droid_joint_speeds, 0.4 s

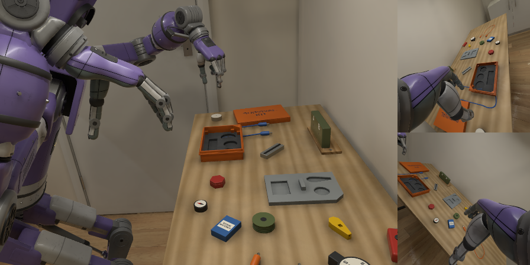R joints 8 69 91 133 101 -115 24, 274 -400 251, 0 0 -100, 100 0 0, 96, tips 15 -12 123, 21 106 124, 4 106 125, -13 107 122. L joints 112 45 -57 105 91 -78 -6, 521 91 159, 0 0 -100, -44 90 0, 36, tips 15 -12 124, 15 -82 125, 6 -44 74, -10 -40 66. Torso joints 304. Base. Camera 307 -918 451, 14 90 -41, 97 -20 -11

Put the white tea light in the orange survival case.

[0.00, -0.01, -0.01, 0.01, -0.01, 0.01, -0.01, 0.00, 0.000, 0.000, 0.000, 0.000, 0.000, 0.000, 0.000, 0.000, 0.000, 0.000, 0.000, 0.000, -0.16, 0.05, 0.03, -0.39, 0.37, -0.11, -1.07, 0.63, 0.000, 0.000, 0.000, 0.000, 0.000, 0.000, 0.000, 0.000, 0.000, 0.000, 0.000, 0.000, 0.004, 0.000, 0.000, 0.000]
